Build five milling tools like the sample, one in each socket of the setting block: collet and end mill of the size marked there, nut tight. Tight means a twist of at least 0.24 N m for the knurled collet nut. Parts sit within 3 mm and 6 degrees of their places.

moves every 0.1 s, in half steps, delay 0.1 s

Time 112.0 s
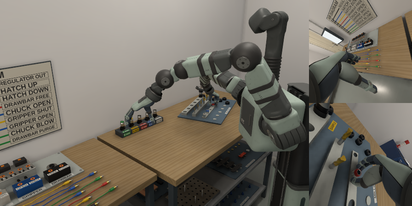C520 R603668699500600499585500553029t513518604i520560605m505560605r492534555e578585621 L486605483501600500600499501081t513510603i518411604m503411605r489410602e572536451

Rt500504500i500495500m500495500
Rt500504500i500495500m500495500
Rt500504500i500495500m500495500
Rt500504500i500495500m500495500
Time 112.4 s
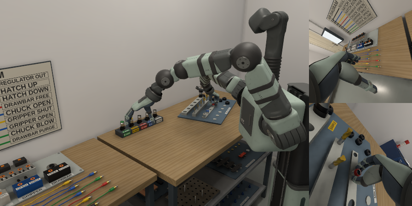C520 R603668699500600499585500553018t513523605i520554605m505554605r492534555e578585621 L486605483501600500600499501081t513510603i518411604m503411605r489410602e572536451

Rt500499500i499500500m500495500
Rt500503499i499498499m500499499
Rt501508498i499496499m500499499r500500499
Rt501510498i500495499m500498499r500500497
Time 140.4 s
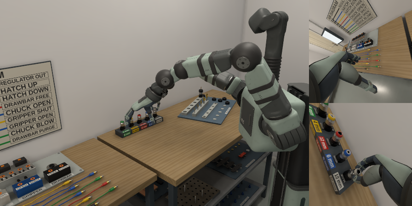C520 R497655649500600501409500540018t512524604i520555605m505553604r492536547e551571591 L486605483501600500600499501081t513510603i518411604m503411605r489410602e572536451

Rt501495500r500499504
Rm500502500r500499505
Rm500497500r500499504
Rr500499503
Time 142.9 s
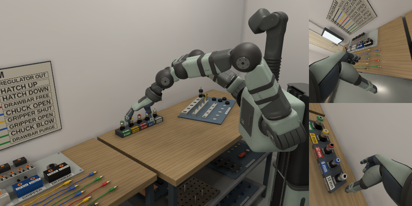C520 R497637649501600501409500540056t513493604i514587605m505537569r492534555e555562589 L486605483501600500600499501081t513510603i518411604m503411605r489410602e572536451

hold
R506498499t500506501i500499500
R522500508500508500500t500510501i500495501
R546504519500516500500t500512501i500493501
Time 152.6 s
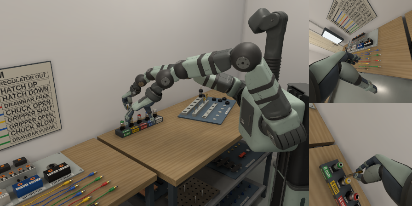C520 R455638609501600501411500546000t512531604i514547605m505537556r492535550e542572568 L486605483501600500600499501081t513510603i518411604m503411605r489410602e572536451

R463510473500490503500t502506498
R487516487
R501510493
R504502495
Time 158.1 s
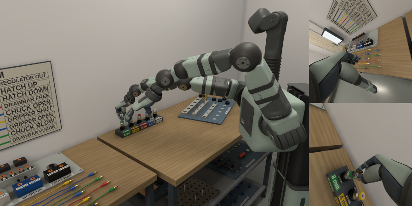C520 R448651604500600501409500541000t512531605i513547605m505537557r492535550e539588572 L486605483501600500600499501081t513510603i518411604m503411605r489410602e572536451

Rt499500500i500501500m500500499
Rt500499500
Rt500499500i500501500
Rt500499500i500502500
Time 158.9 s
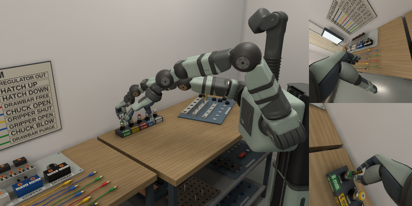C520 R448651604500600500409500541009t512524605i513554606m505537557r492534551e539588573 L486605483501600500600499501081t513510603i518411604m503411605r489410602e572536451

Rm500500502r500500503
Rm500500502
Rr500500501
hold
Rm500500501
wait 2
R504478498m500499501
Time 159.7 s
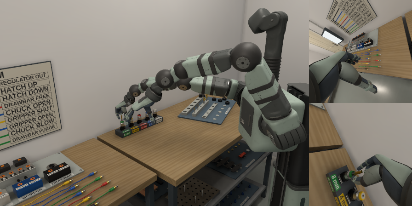C520 R448651604500600500409500541014t512521605i513557606m505538561r492534555e539588572 L486605483501600500600499501081t513510603i518411604m503411605r489410602e572536451

R506456499t500503499i500498499
R516440503i500498500
R532440508t500502500m500500501
R558460521501498498500e512442476
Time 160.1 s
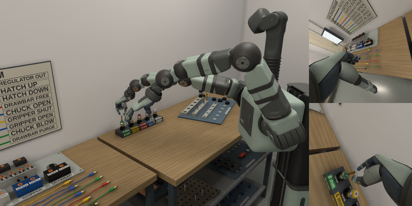C520 R449642605500600501409500541010t513523604i513556605m505537562r492534555e539583572 L485605483501600500600499501081t513510603i518411604m503411605r489410602e572536451

R588484538e514440470
R611502551e517444473
R620508556e520450485
R624512557e520460501
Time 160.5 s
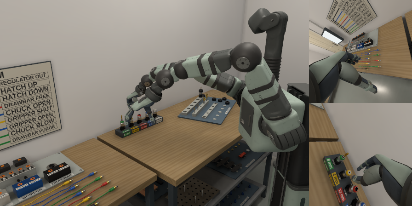C520 R467640614500600501408500540010t513524605i513555606m505537562r492534555e543569566 L486605483501600500600499501081t513510603i518411604m503411605r489410602e572536451

R625514558498498499500e520468514
R625514558e520476526
R626512558e519480536
R625512558500500500500e522484546
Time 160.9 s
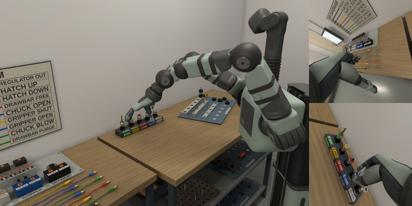C520 R493643627501600501408500539010t513524605i513555606m505537562r492534555e547561567 L486605483501600500600499501081t513510603i518411604m503411605r489410602e572536451

R621512557e523488555
R621512557500498500500e528492564
R623512558e533496570
R624512557e539500576
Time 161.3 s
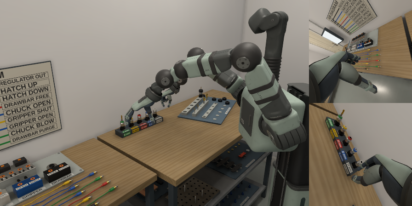C520 R518645639500600501408500538010t513524605i513555606m505537562r492534555e553558578 L486605483501600500600499501081t513510603i518411604m503411605r489410602e572536451

R624512557e544504579
R621510557500498500500e550508582
R621512557e555514581
R615514555e561520578
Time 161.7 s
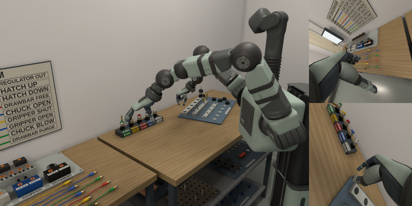C520 R544648652500600501407500538010t513524605i513555606m505537562r492534555e562558594 L486605483501600500600499501081t513510603i518411604m503411605r489410602e572536451

R606518550e559526571
R579528536
R552540522
R524544509500500500500
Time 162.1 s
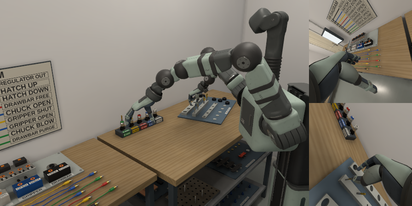C520 R563654661500600501407500537010t513524605i513555606m505537562r492534555e574562609 L486605483501600500600499501081t513510603i518411604m503411605r489410602e572536451

R509540502
R501522498
hold
R501498496
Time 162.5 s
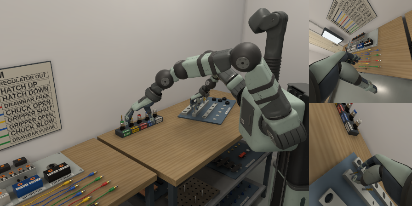C520 R565660662501600501407500537010t513524605i513555606m505537562r492534555e576567613 L485605483501600500600499501081t513510603i518411604m503411605r489410602e572536451

R503498497
hold
hold
R500498500
R498498499
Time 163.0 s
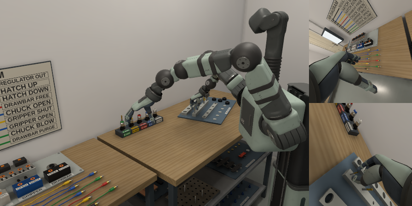C520 R565660662501600501407500537010t513524605i513555606m505537562r492534555e576567613 L486605483501600500600499501081t513510603i518411604m503411605r489410602e572536451

hold
hold
hold
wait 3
R503508500
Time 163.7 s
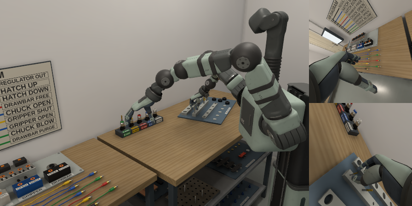C520 R564661662501600501407500537010t513524605i513555606m505537562r492534555e576567613 L486605483501600500600499501081t513510603i518411604m503411605r489410602e572536451

R504516498
R504512498
hold
hold
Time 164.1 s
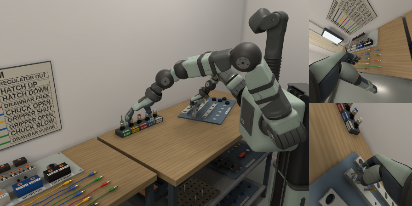C520 R564663663501600501407500537010t513524605i513555606m505537562r492534555e576569614 L486605483501600500600499501081t513510603i518411604m503411605r489410602e572536451

hold
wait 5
R501498496
hold
hold
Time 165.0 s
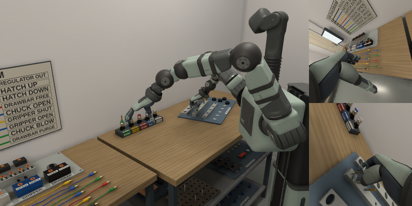C520 R564663662500600501407500537010t513524605i513555606m505537562r492534555e576569614 L486605483501600500600499501081t513510603i518411604m503411605r489410602e572536451

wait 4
Rt500504500i500495500
Rt500505500i500494500
Rt500506500i501493500
Rt500505500i501493500
Rt500505500i501493500
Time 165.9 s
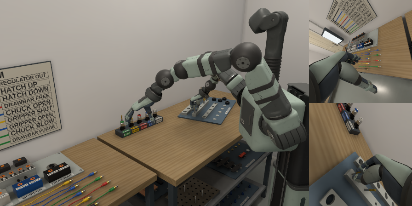C520 R564663662501600501407500537003t513528605i513550606m505537563r492534555e576569614 L486605483501600500600499501081t513510603i518411604m503411605r489410602e572536451

Rt500505500i501494499
R501494498
R501488498t500504498i500496498m500500499
R501484498m500500498r500500499
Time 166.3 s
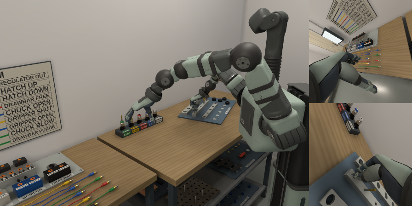C520 R564662662501600501407500537000t513531606i514544606m505537563r492534555e576568614 L486605483501600500600499501081t513510603i518411604m503411605r489410602e572536451

R503482497m500500497r500500498
R504486498
hold
hold
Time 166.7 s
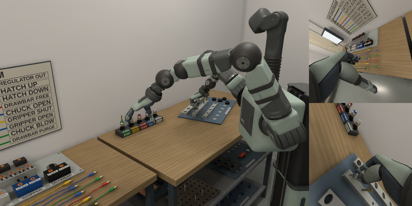C520 R564660662501600501407500537000t512529605i514542605m505537560r492534553e576567613 L486605483501600500600499501081t513510603i518411604m503411605r489410602e572536451

hold
hold
hold
hold
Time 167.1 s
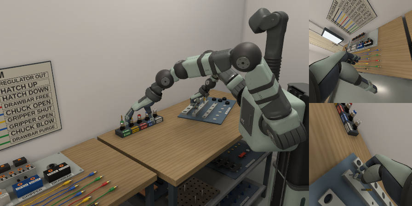C520 R564660662501600501407500537000t512529605i514542605m505537559r492534553e576567613 L486605483501600500600499501081t513510603i518411604m503411605r489410602e572536451

R501476498
R498456496
R483444489
R464446478
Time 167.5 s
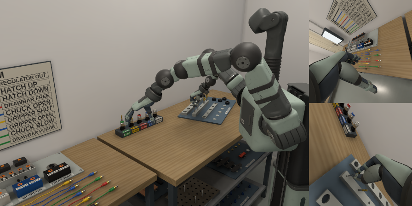C520 R564654662500600501407500537000t512529605i514542605m505537559r492534553e576565611 L486605483501600500600499501081t513510603i518411604m503411605r489410602e572536451

R431458467
R403474455
R384484447
R377486442500502500500
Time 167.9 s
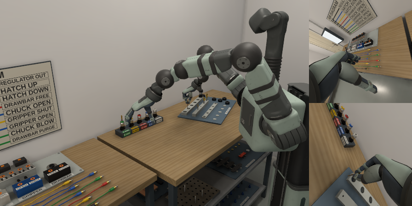C520 R547647655500600501407500537000t512529605i514542605m505537559r492534553e568558601 L486605483501600500600499501081t513510603i518411604m503411605r489410602e572536451

R377484442
R379484443e447506426
R380484444
R378486445500502500500t502506499r500501499
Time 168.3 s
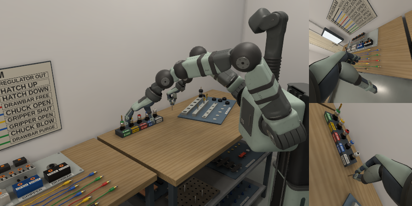C520 R521644643501600501408500538000t512529605i514542605m505537559r492534553e557557585 L486605483501600500600499501081t513510603i518411604m503411605r489410602e572536451

R378484445
R376484443
R376484443
R378484445502502501500
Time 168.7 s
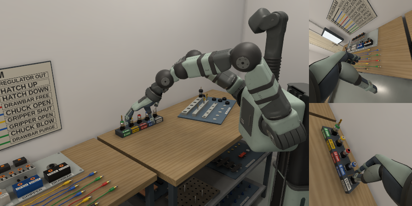C520 R495642632501600500408501539000t513529605i514542605m505537559r492535552e550560574 L486605483501600500600499501081t513510603i518411604m503411605r489410602e572536451

R378484445
R380484444
R397490452
R419498463
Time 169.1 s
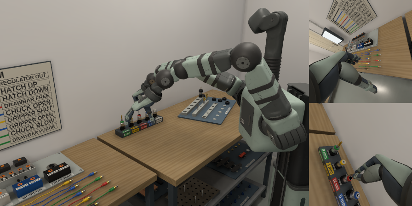C520 R469639620501600500408501540000t513529605i514542605m505537559r492535552e545567571 L486605483501600500600499501081t513510603i518411604m503411605r489410602e572536451

R452510477
R482516488
R498512493
hold
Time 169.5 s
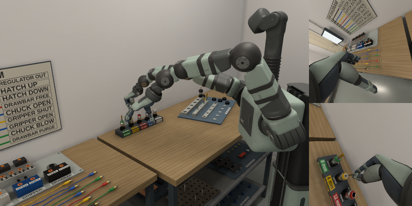C520 R460642616501600500408500540000t513529605i514542605m505537559r492535552e542575573 L486605483501600500600499501081t513510603i518411604m503411605r489410602e572536451

R503498497
hold
hold
hold
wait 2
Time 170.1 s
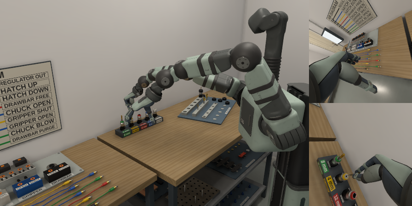C520 R459642616500600500408500540000t513529605i514542605m505537559r492535552e542575573 L486605483501600500600499501081t513510603i518411604m503411605r489410602e572536451

hold
hold
R504496495
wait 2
R504498498500502500500
hold
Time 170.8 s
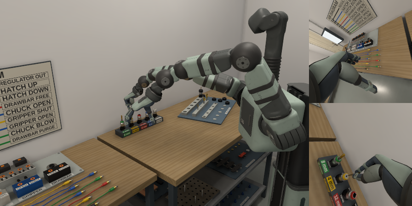C520 R459642616500600501408500540000t513530605i514542605m505537559r492535552e542575573 L486605483501600500600499501081t513510603i518411604m503411605r489410602e572536451

hold
R505502494
R506504492
R506504492
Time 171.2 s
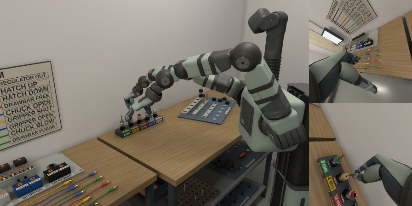C520 R460642616500600500409500541000t513530605i514542605m505537559r492535552e542575572 L486605483501600500600499501081t513510603i518411604m503411605r489410602e572536451

hold
Rt499506498
hold
hold
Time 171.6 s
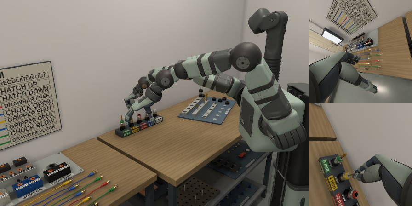C520 R460643615500600500409500541000t513530605i514542605m505537559r492535552e542575571 L486605483501600500600499501081t513510603i518411604m503411605r489410602e572536451

hold
hold
hold
R503498500
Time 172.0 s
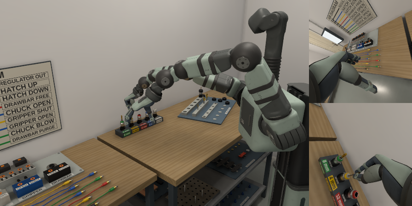C520 R460643615500600500409500541000t512530605i514542605m505537559r492535552e542575571 L486605483501600500600499501081t513510603i518411604m503411605r489410602e572536451

Rt501505499
R503500500
R501502498
R500502500
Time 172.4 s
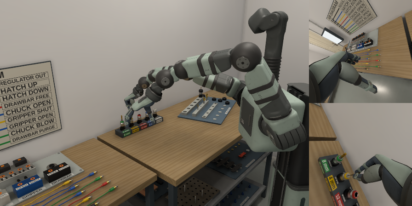C520 R460643615500600500409500541000t512530605i514542605m505537559r492535552e542575572 L486605483501600500600499501081t513510603i518411604m503411605r489410602e572536451

hold
R503500500
R504502498
hold
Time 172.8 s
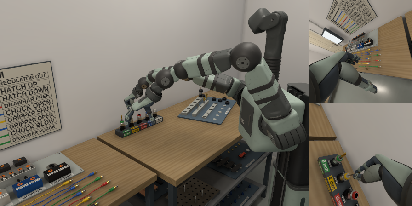C520 R460644616500600500409500541000t512530605i514542605m505537559r492535552e542576572 L486605483501600500600499501081t513510603i518411604m503411605r489410602e572536451

hold
hold
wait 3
R503502497
R501510498
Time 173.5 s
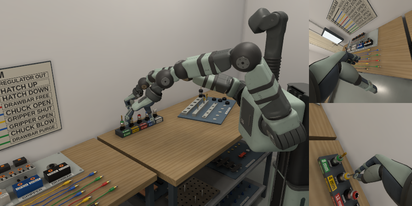C520 R460644616500600500409500541000t512530605i514542605m505537559r492535552e542576572 L486605483501600500600499501081t513510603i518411604m503411605r489410602e572536451

R503518500
R504522498
R503524497
R503522497
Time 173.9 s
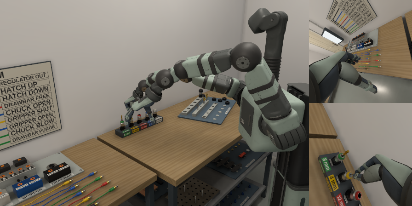C520 R460649616500600500409500541000t512530605i514542605m505537559r492535552e541578573 L486605483501600500600499501081t513510603i518411604m503411605r489410602e572536451

R504512498
hold
R503498497
R503498497
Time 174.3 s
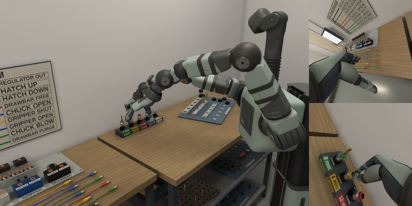C520 R460651616500600500409500541000t512530605i514542605m505537559r492535552e540580573 L486605483501600500600499501081t513510603i518411604m503411605r489410602e572536451

hold
Rt501503499i500499500
Rt500501500i500499500
Rt500499500i500501500
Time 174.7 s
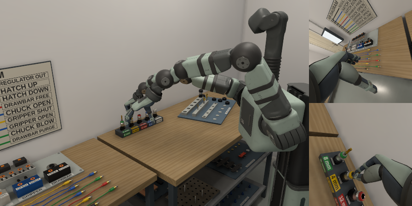C520 R459651616500600500409500541000t512530605i514543605m505537559r492535552e540580573 L486605483501600500600499501081t513510603i518411604m503411605r489410602e572536451

hold
Rt500499500
Rt500499500i499503501
Rt500496499i499507501
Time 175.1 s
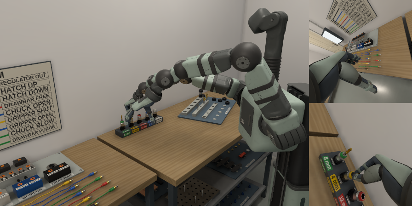C520 R459651616500600500409500541000t512527605i514542605m505537559r492535552e540580573 L486605483501600500600499501081t513510603i518411604m503411605r489410602e572536451

Rt500494499i498514500m500500501r500500501
Rt501493499m500500502r500499502
Rt500497500i499508499m500500502r500499503
Rt501500500
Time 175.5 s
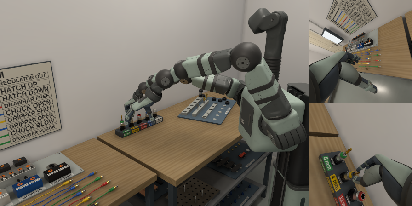C520 R459651616500600500409500541011t512521604i513553605m505537561r492534554e540580573 L486605483501600500600499501081t513510603i518411604m503411605r489410602e572536451

Rt500502500i500501500m500500501
Rt500502500
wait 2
R504478498
R506456499t500499500i500502500
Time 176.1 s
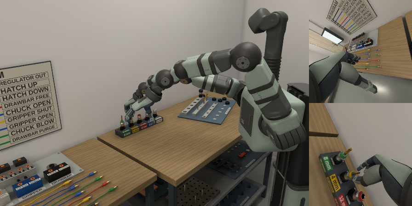C520 R459651616500600500409500541010t513523605i513555605m505537562r492534555e540580573 L486605483501600500600499501081t513510603i518411604m503411605r489410602e572536451

R515442507500504500500t500496500i500504500
R532444518500508500500e511468493
R558462539500516500500
R581484558501524498500
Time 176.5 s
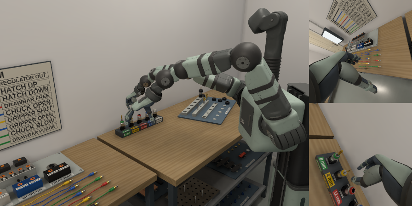C520 R463640619500600500410500544015t512520605i513558605m505537562r492534555e542573572 L486605483501600500600499501081t513510603i518411604m503411605r489410602e572536451

R600498573501530498500
R606502578500532500500
R609502581500532500500
R611502579500532500500
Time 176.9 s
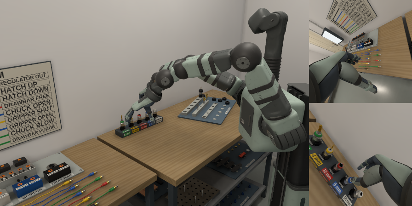C520 R484640635500600500422500562016t512519605i513559605m505537562r492534555e546565571 L486605483501600500600499501081t513510603i518411604m503411605r489410602e572536451

R611502579500534500500
R608502580501534498500e512496530
R608504580501534498500e512500536
R608504580500532500500e517500542
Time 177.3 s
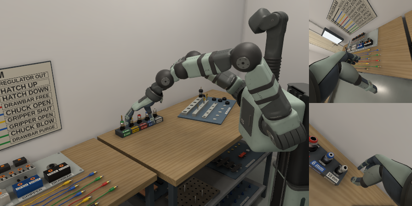C520 R506641652501600500439500579016t512519605i513559605m505537562r492534555e550562576 L486605483501600500600499501081t513510603i518411604m503411605r489410602e572536451

R608502580500532500500e521500548
R611502582500534500500e522504552
R608502580500532500500
R608502580501532498500
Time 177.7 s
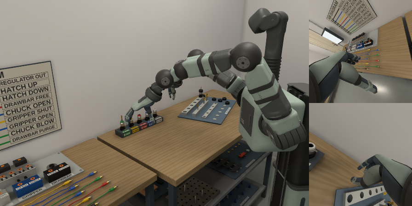C520 R529642670500600500459500591016t512519605i513559605m505537562r492534555e554561586 L486605483501600500600499501081t513510603i518411604m503411605r489410602e572536451

R608502580501532498500
R607502581500534500500
R608502580500534500500
R608502580500532500500
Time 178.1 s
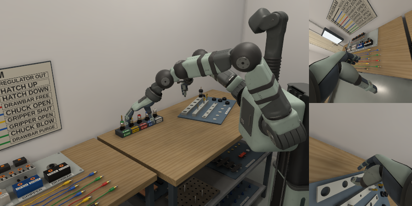C520 R551643687501600499482501598016t512519605i513559605m505537562r492534555e562563598 L486605483501600500600499501081t513510603i518411604m503411605r489410602e572536451

R609502581503532500500
R608504580503532500500
R606504578500532500500
R605502580500532500500
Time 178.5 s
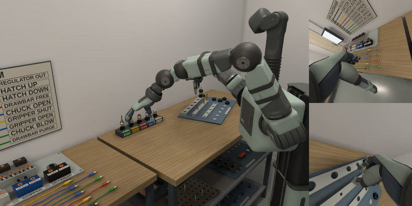C520 R573644704501600500506500600016t512519605i513559605m505537562r492534555e573568612 L486605483501600500600499501081t513510603i518411604m503411605r489410602e572536451

R600504576500530500500
R591512566502528501500
R566530546503520500500
R540544527501512498500
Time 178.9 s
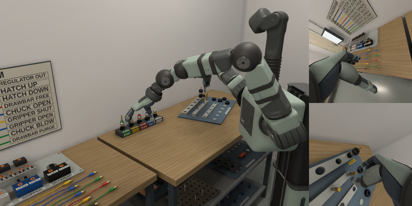C520 R593647720500600499527501596016t512519605i513559605m505537562r492534555e589580624 L486605483501600500600499501081t513510603i518411604m503411605r489410602e572536451

R517546511
R507538501
R503520497502500501500
hold
